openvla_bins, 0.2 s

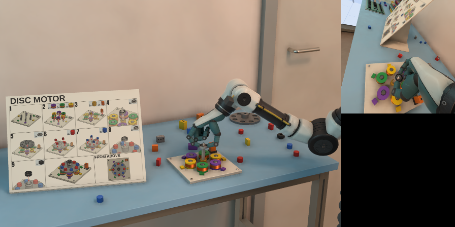R 110 117 1727, -3 99 10, -98 -5 20, 12, tips 17 28 106, 17 67 107, 6 44 67, -10 42 60, -21 40 54. Base. Camera 781, -1 -94 -35

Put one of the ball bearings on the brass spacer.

128 131 130 128 128 128 0 128 128 128 128 128 128 128 128 128 128 128 128 128 128 128 128 128 128
